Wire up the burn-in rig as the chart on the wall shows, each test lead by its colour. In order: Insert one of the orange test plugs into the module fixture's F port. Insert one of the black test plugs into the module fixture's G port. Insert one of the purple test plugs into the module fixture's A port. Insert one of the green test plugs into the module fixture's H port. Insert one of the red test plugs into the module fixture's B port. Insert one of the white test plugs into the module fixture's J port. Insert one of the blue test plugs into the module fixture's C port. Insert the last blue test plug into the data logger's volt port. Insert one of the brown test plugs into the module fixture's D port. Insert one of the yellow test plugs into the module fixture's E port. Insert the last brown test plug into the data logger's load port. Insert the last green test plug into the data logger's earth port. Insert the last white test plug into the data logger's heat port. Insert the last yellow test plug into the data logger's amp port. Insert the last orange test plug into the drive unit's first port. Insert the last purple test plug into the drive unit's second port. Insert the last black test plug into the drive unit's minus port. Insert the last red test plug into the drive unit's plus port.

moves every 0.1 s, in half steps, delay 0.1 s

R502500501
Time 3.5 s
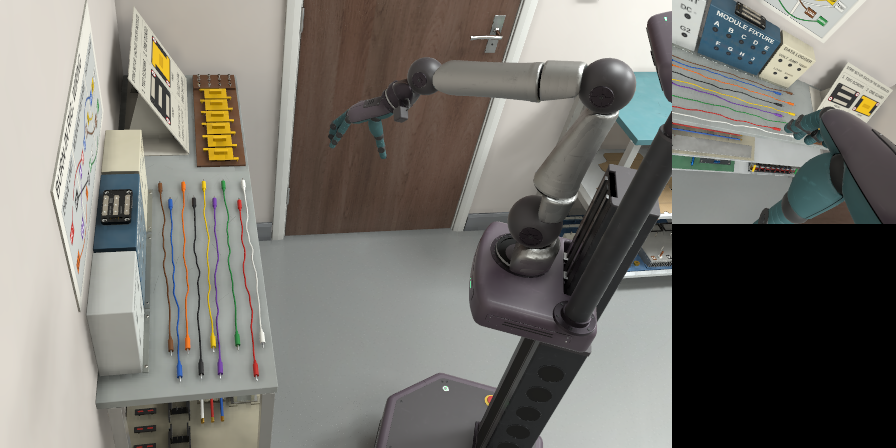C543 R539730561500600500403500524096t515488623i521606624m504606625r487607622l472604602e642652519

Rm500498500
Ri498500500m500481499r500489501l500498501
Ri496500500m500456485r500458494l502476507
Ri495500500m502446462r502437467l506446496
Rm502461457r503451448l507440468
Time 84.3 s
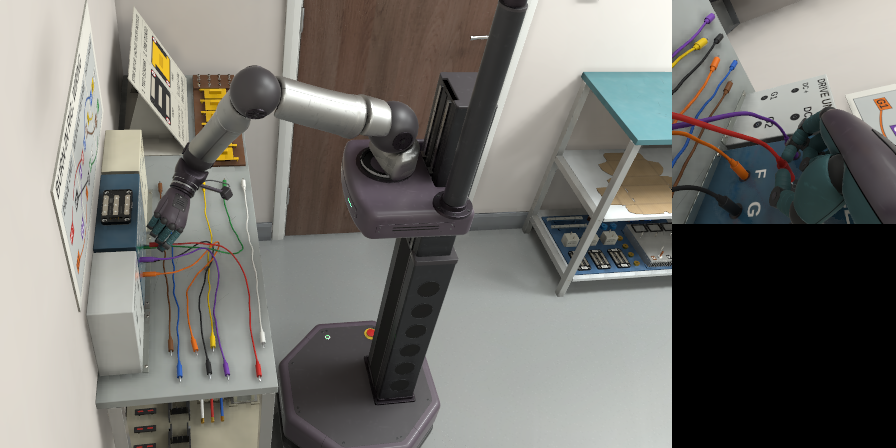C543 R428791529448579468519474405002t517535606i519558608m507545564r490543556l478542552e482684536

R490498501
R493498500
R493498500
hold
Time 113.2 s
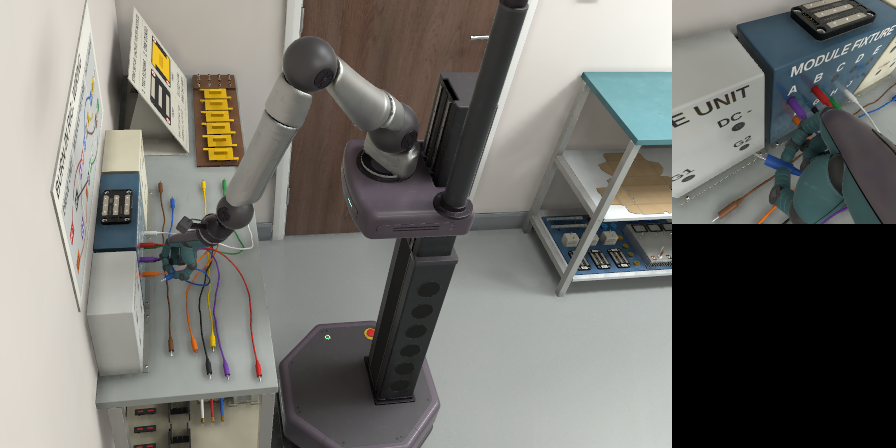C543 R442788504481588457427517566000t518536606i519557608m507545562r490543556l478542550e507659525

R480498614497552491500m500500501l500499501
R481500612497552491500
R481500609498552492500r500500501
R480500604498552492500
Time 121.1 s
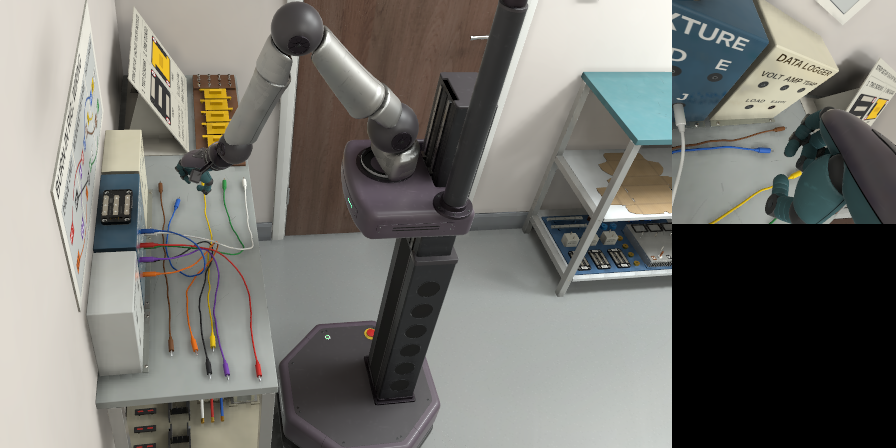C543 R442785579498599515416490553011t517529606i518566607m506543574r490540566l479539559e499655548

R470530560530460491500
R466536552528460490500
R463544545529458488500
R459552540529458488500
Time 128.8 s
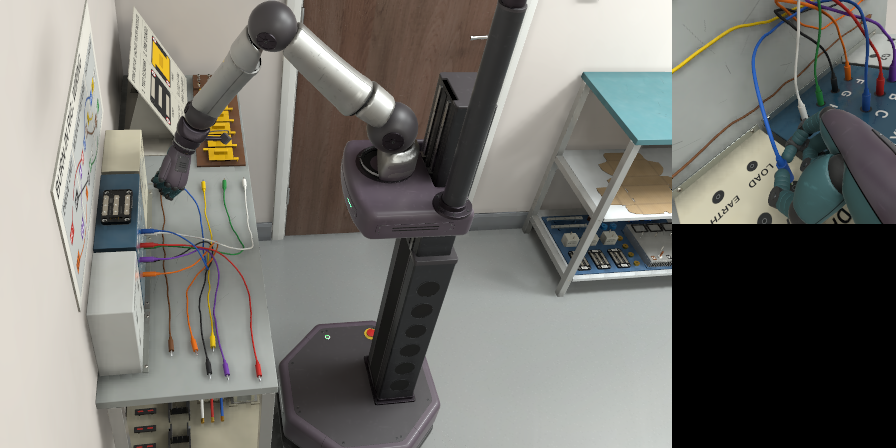C543 R419791584434570528517550415002t518534606i519557608m506545563r490543556l478542551e487665568

hold
R497500498
R492500497500498500500
R488500497
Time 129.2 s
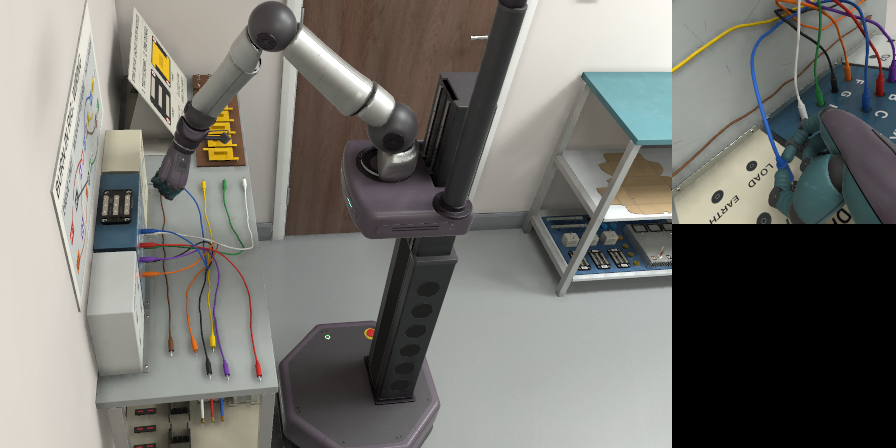C543 R419791584434570528518550415002t518535606i519557608m506545563r490543556l478542551e487665568

R488498497
R489498498
R491498499
R493498500
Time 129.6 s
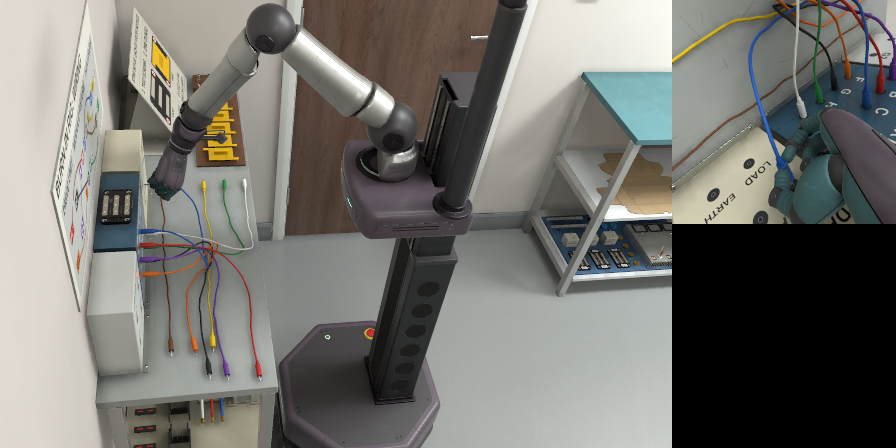C543 R417791583434570527519550415002t518535606i519557608m506545563r490543556l478542551e487666567

R493498500
hold
hold
hold
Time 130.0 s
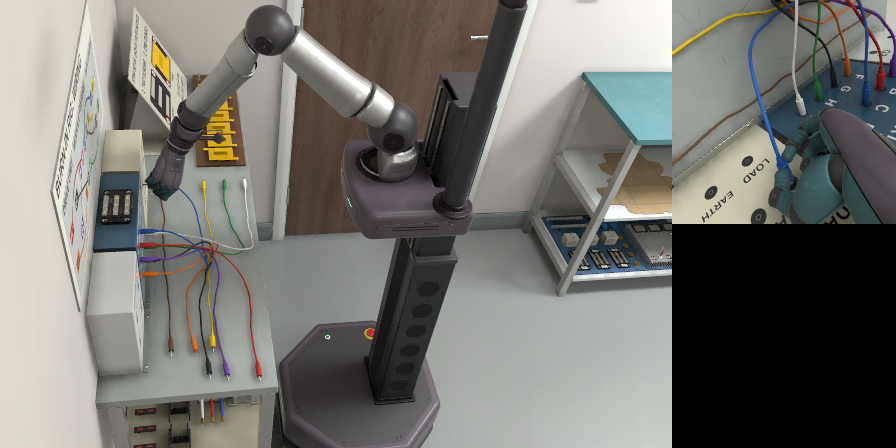C543 R416791583434570527519550415002t518535606i519557608m506545563r490543556l478542551e486667567

R500500500i501495497r500500501l500499501
R497500501t500508497i501492496
R496500499t500509496i501491495
R494498498t501510495r500500499
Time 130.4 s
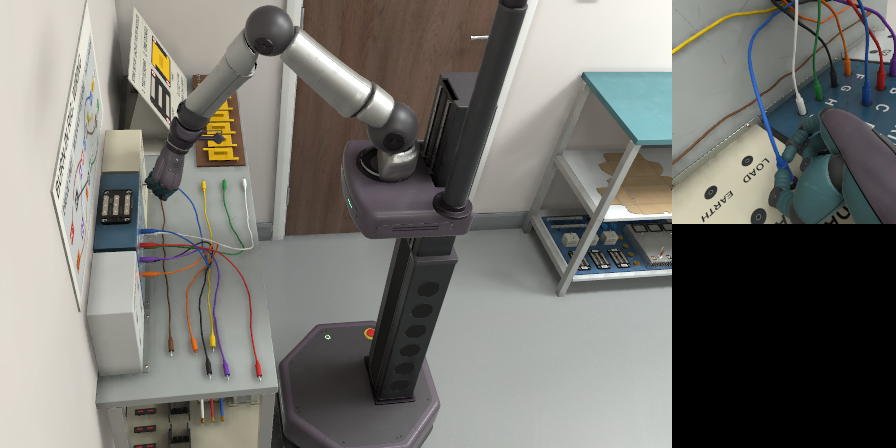C543 R415791583434570527519550415002t518534606i518557607m506545563r490543557l478541552e486667566

R491498499t501512494i502489493l500501499
R489498498t501514492i503487492
R489498498t501516491i503485490m500500499
R489498498500500500500t501518489i504484489
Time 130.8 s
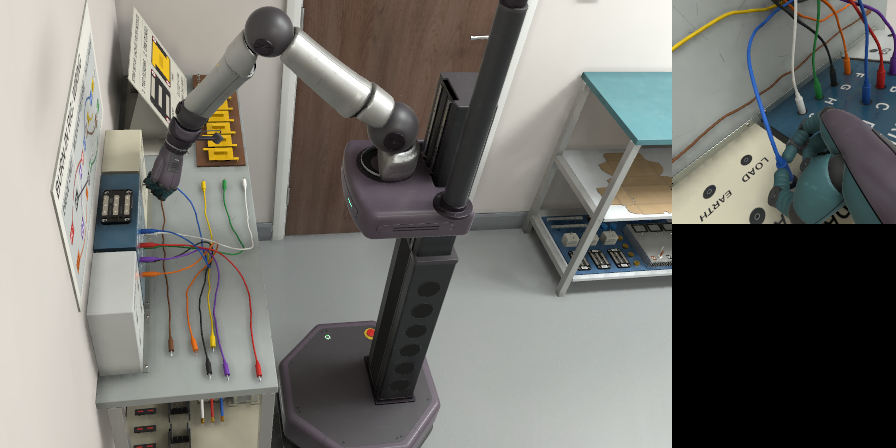C543 R414791583434570527519550415002t518535606i518557607m506545563r490543556l478542551e486668566

R493498500t501520488i504482488
hold
hold
hold
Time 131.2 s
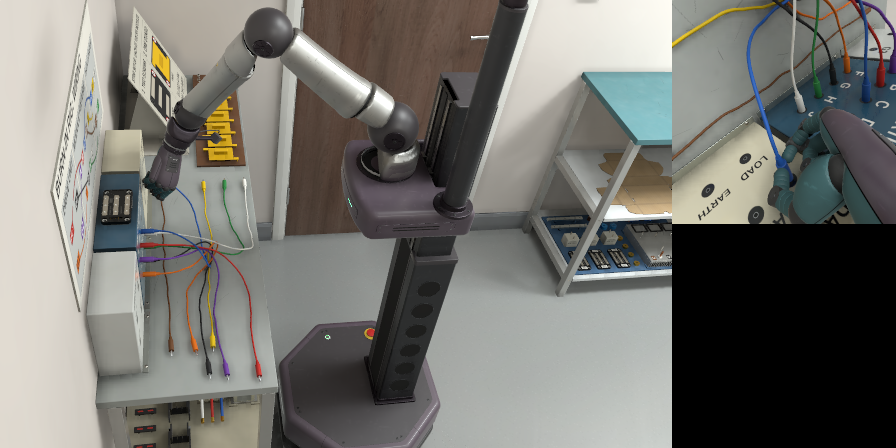C543 R414791582434571527519550415002t519535606i519557607m506545562r490543556l478542551e485668566

R500498500t501515491i503486491
R502500501t500506497i501495497
R503500502t500499500i500501500
R506500502499500502500t500497500i500503500e501496513
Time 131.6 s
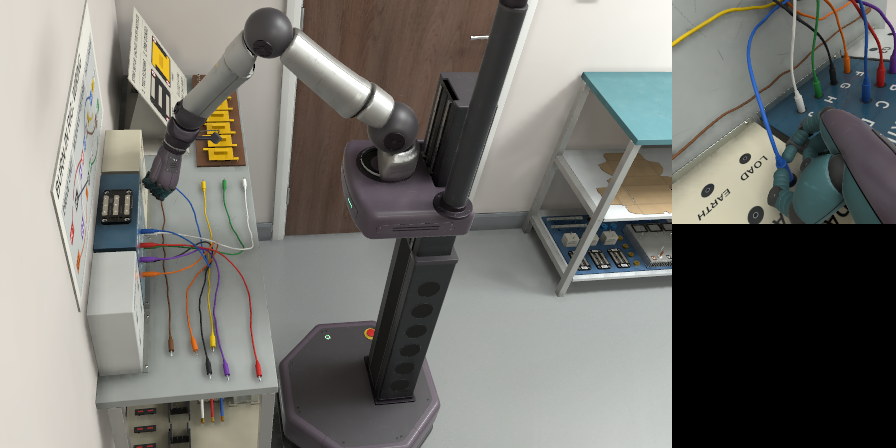C543 R414791582434570527519550415002t519535606i519557607m506545562r490543556l478542551e485668566

R511500502497494512500
R517500504495486526500
R523502505493482536500i499502500m500499504r500499502l500499501
R524502506491478542500t499500500m500499506r500499504l501498505
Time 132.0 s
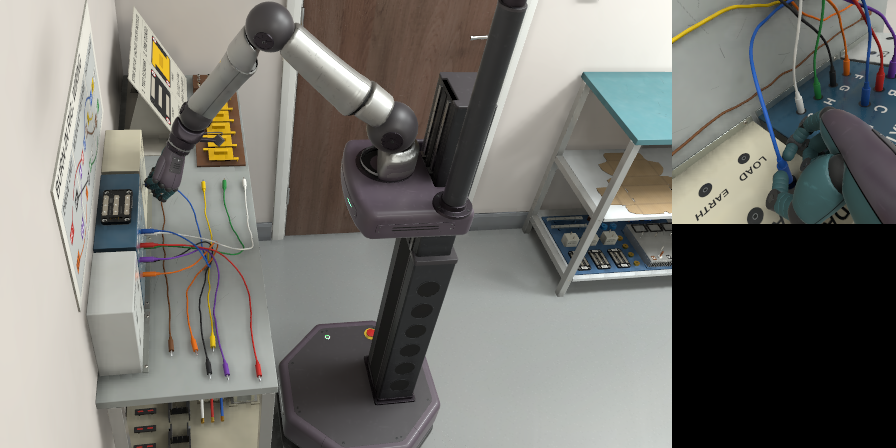C543 R415791582428566523519550415006t519532606i519560607m506545563r490543556l478542551e486667570

R522502507492478545500m500500506r500497505l501499504
R520500506493478543500i500501501m500500506r500498506l501498504
R516500505495486533500m500499505r500500504l501498503
Rm500499504r500501503l501498503
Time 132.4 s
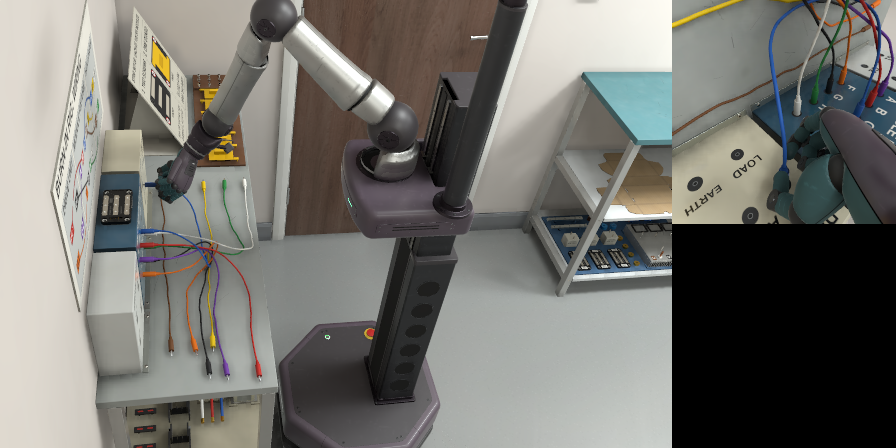C543 R417791583415551513517550415006t518532606i518562608m506544570r490540562l479540555e487668583

Rm500500502r500500502l500500502
R503498499499498504500m500500502
Rm500500501r500500501l500501501
hold
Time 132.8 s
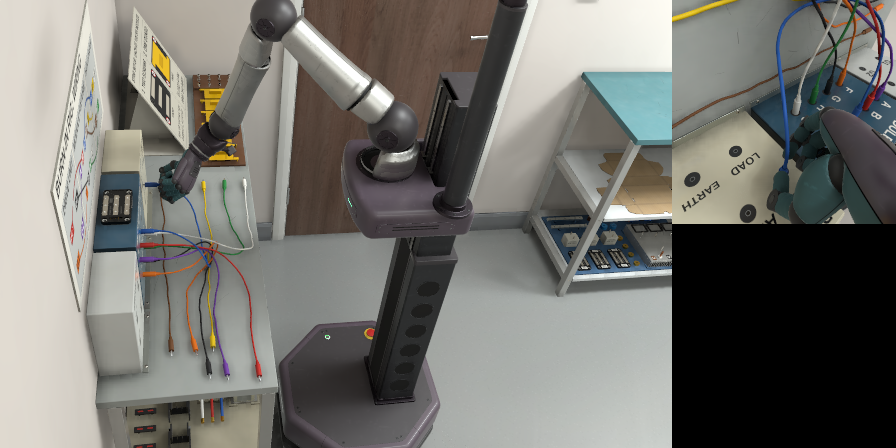C543 R418791583410544509516550415006t518532606i518562608m506543574r490540565l479539558e487669586

Rl500500501
Rt500505500i501495500
R502498501
Ri500495500
R502496501
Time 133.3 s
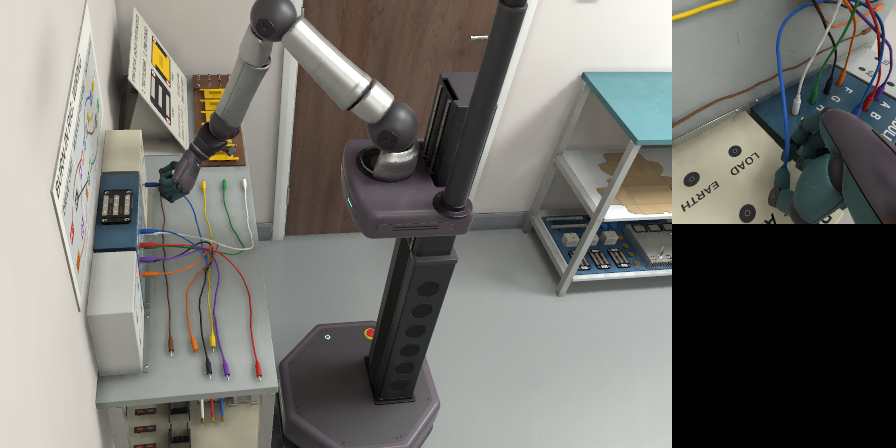C543 R418791583410543509516550415001t518535606i519559608m506543574r490541566l479539559e487670586

hold
R497498498t500498499i500498498
R489498498t500502498i501495497m500500498r500500499l500501499
R485498497t501506496i502492495m500500497r500500497l501500497
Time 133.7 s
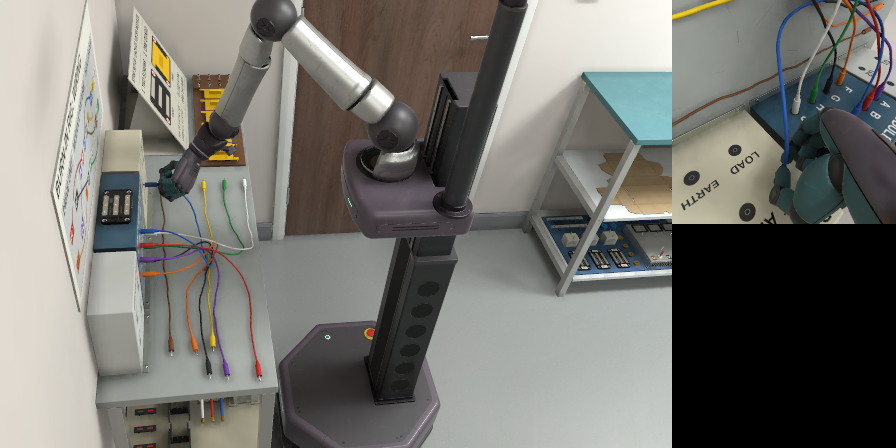C543 R418790583410543509516550415000t518536606i519556607m506543574r490541566l479539559e487669586

R483498496i502492497m500500497l501501497
R480496494m500500497r500500497
R477496495i500493497m500500497r499500497l501500498
R474496495t500506498m500500497l500500498
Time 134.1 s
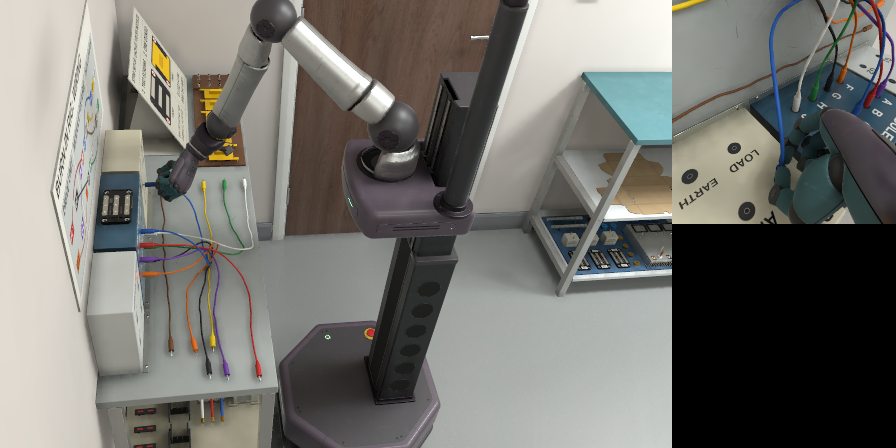C543 R416790583410543509516550415000t518536605i521554607m506543570r491541562l479540556e486670585

R473496494t500505499i500494498m500500497r500500497l500500498
R473496494m500500497l500500498
R474496495t499506499i501494498m500500497r500501497l500501498
Ri501493498m500500497l500501498
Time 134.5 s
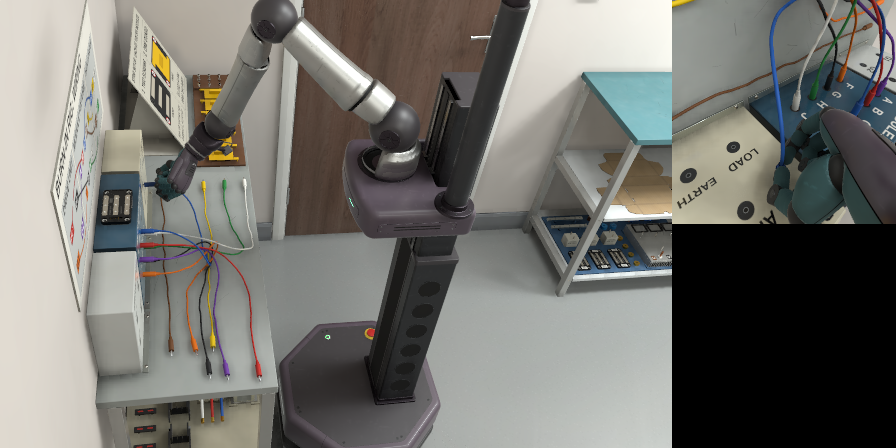C543 R416790583411544509516550415000t520536604i520554606m506543566r490541559l479540554e486670585

Rt499506498m500501498l500501498
Rr500501499
Rm500501499r500501499l500501499
hold
R487500501t498503500i500497499m500500502r500500502l500500501
R492500502501500498500t498497503i499504501m500499507r500499506l501499503
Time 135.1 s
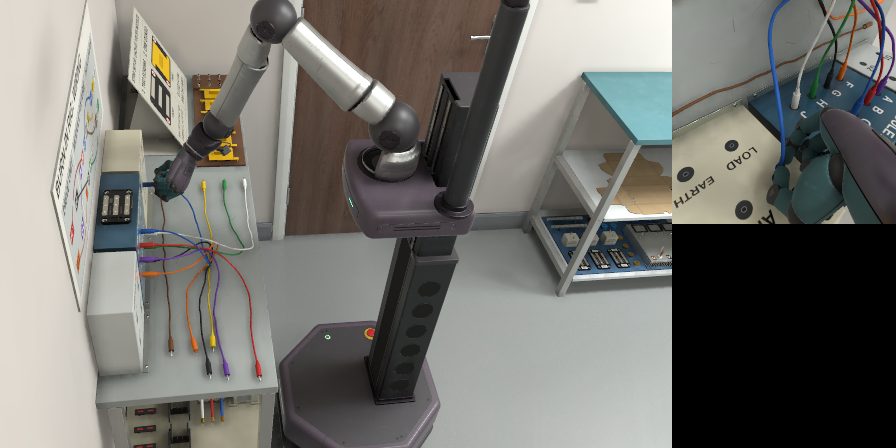C543 R415790582410544509516550415000t520536604i520554606m506545563r490542556l478542551e486670585

R496500502503508488500t497494502i498510501r500499505l501497506
R499502502506516473500t498493503i498511501m500500506r500498504l501498506
R502500501508522462500t498491504i498508501m500500505r500498504
R504494498506526458500t498492503i499502500m500500504r500499503l500500503
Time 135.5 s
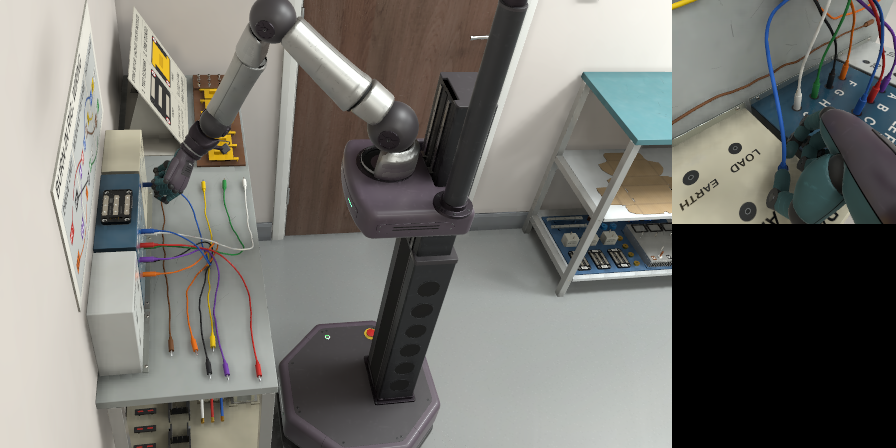C543 R414791582415550514516550415008t518531606i518564607m506544571r490540563l479539557e486669583

R515482491501526465500t499498500
R525468480493526474500t500501499i500499500r500501501
R534460463484528480500
R538462446479532481500
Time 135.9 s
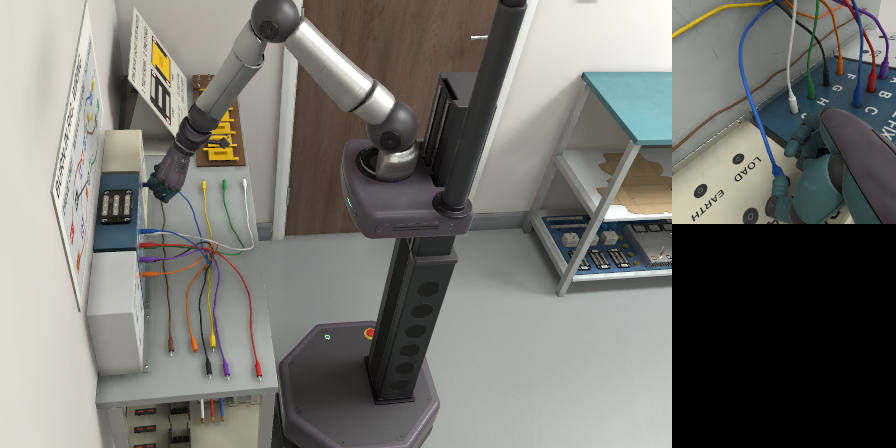C543 R417789581428565524514547413012t517528607i517565608m506543574r490540565l479539560e488664576

R536470430474536481500t500501500
R532478418473538480500
R527486412473540480500
R527492408473540480500
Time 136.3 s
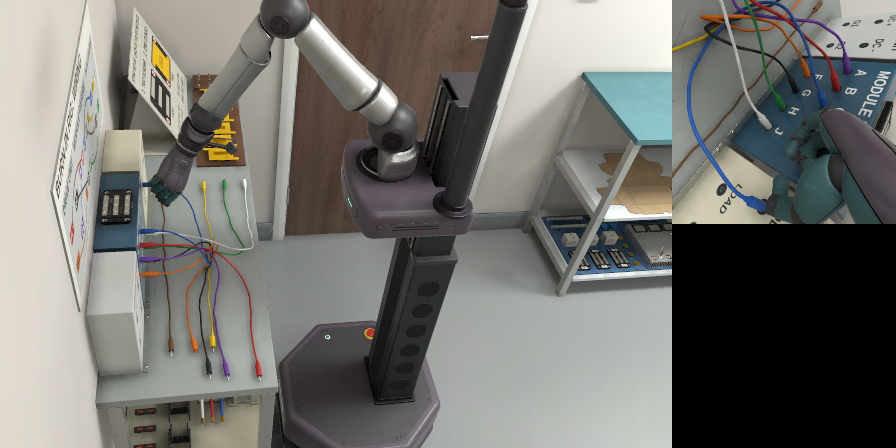C543 R423785570440575527500534406011t517529606i517565608m506543574r490540566l479539560e493659570

R525494404473538480500
R526496402471538479500
R526496402471538479500
R524496401470538480500e507494478
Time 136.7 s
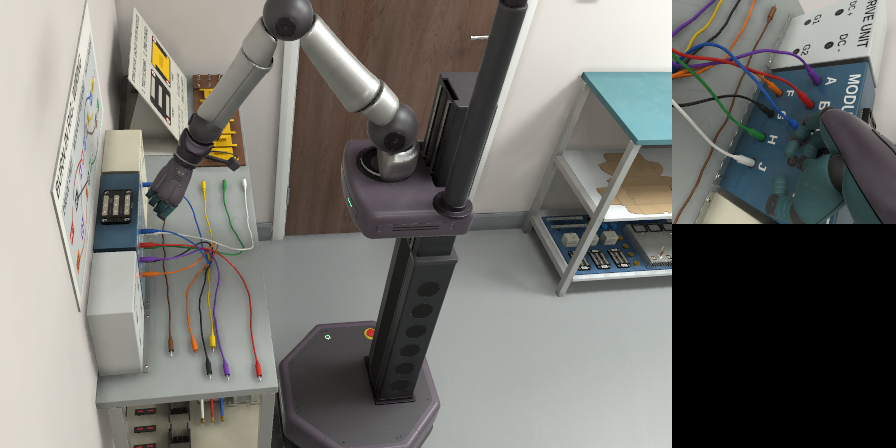C543 R427784555455585526483521404011t517529606i517565608m506543574r490540566l479539560e495656565

R525496399472538481500e506496480
R525496399472540481500
R527496401473540480500
R527498401473538480500
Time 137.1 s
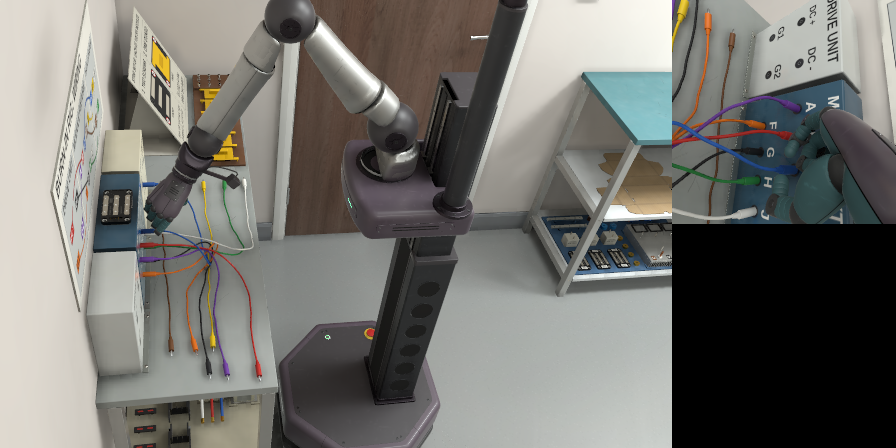C543 R431784539470593520464509407011t517529606i517565608m506543574r490540566l479539560e496656561

R526500402473538480500
R525504404471538479500
R525508407470538480500
R524512408470538480500
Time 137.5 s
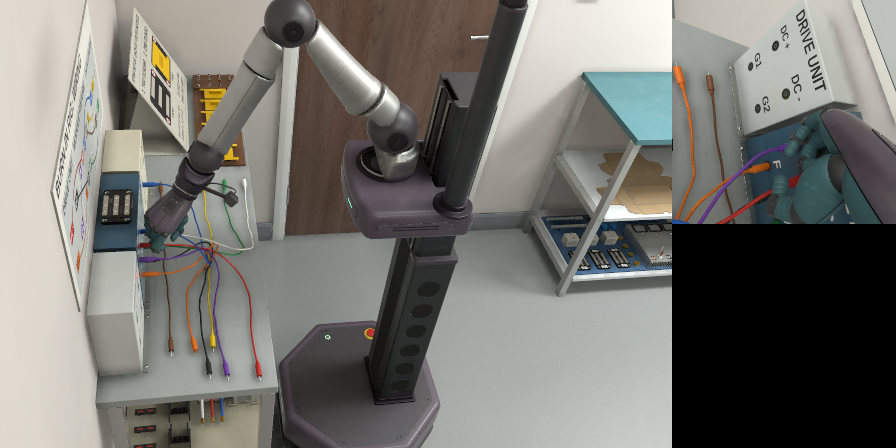C543 R435785523484598511446501416011t517529606i517565608m506543574r490540566l479539560e496656557

R524518413472540481500
R524526416473540480500
R524534420473540480500
R521540425473538480500
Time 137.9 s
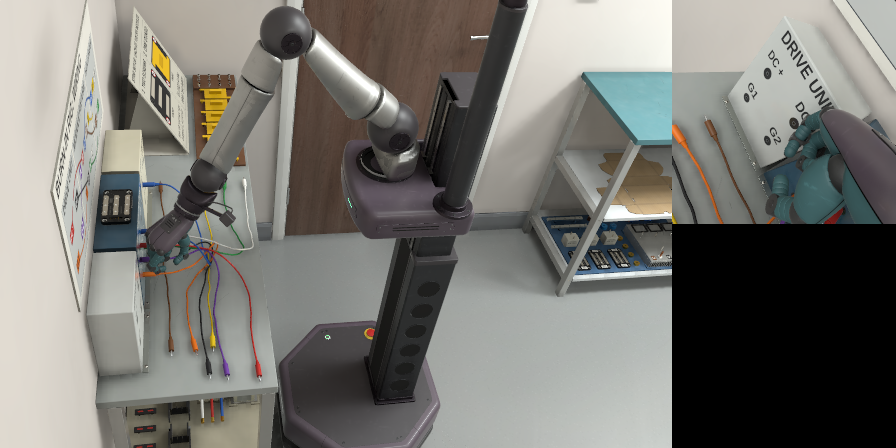C543 R439787510494600499431496428011t517529606i517565608m506544574r490540566l479539560e495659550

R520550429472538481500
R519558434472538481500
R518570440472538481500
R517578444472540481500
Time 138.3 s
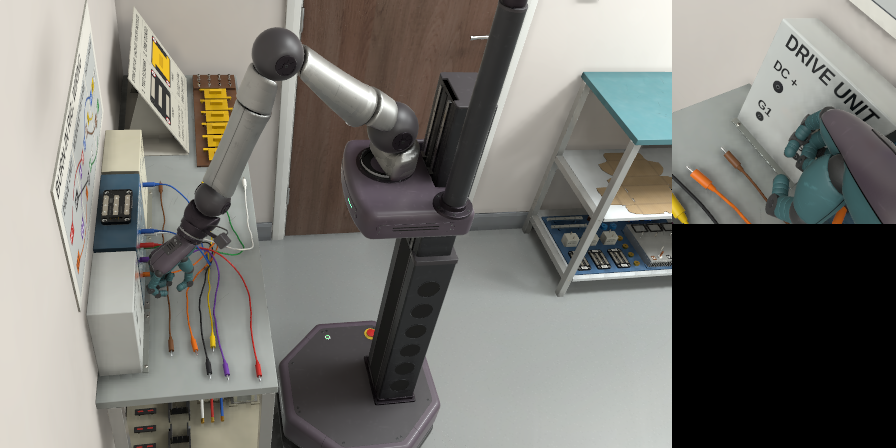C543 R442796496505598482416494447011t517529606i517565608m506544574r490540566l479539560e492665541

R514586449472540481500
R515590455473538482500e470590451
R513588466477532485500e470588461
R511578476482526488500
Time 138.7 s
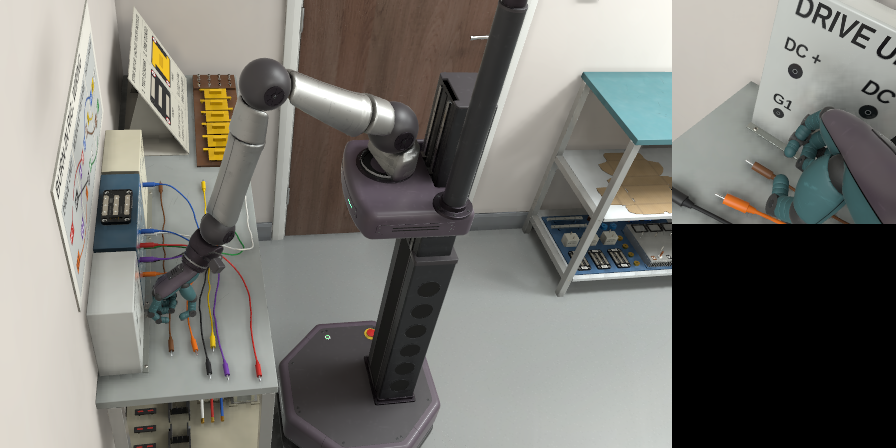C543 R445809487510594466406497466011t517529606i517565608m506544574r490540566l479539560e487677534

R508554488487516491500
hold
R502510501497504498500
hold
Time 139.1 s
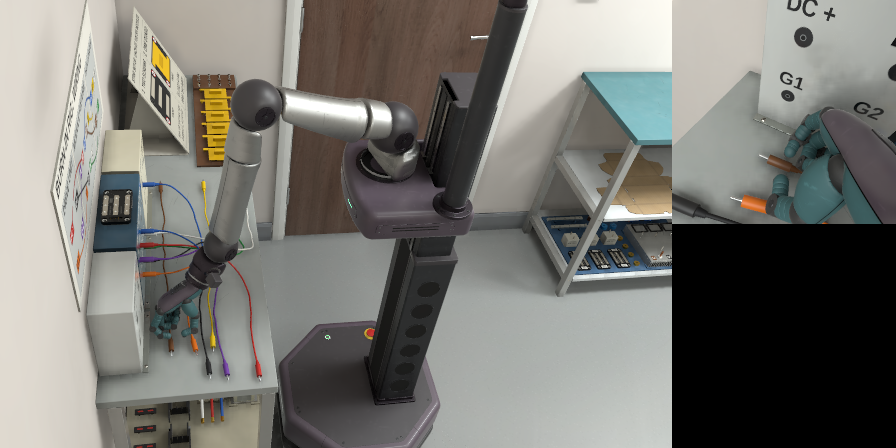C543 R446818485511591459403500475011t517529606i517565608m506544574r490540566l479539560e483687531

hold
hold
R491514499t500502499i500498499
R482530495500502500500t501507497i501493497m500500498r500500498l500500498
R479540496t500503499i500497499m499500500r499500500l500500499
